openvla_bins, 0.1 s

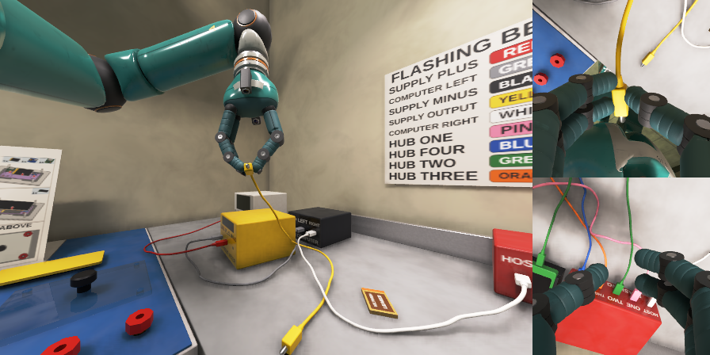R 361 -23 78, 0 100 0, -92 0 40, 21, tips 0 -19 146, 12 19 147, -12 19 147. L -25 -21 275, 0 98 -18, 99 -3 -13, 5, tips 0 11 145, 12 -11 146, -12 -12 146. Base. Head 36 0. Camera 191, 0 -100 0

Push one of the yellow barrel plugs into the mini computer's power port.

128 128 128 128 128 128 43 128 128 128 128 128 128 128 128 128 127 118 130 123 115 129 0 128 128 128 128 128 128 128 128 128 128 128 128 128 128
